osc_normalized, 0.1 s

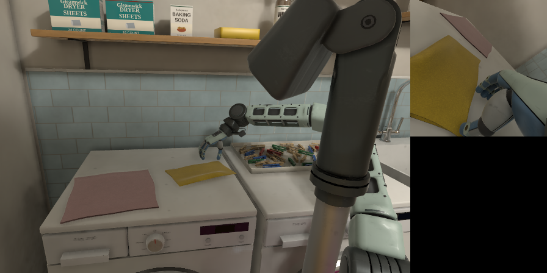R 874 184 878, -2 13 -99, -14 98 13, 55, tips 13 5 104, 18 73 105, 3 73 105, -11 74 102, -23 76 91. Camera -96 398 1294, 93 -18 -31, -18 -98 3

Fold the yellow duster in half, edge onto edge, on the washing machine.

[-0.004, 0.020, 0.065, 0.000, 0.000, 0.000, -0.38, 0.000, 0.000, 0.000, 0.000, 0.000, 0.000, 0.000, 0.000, 0.000, 0.000, 0.000, 0.000, 0.000, 0.000, 0.000]
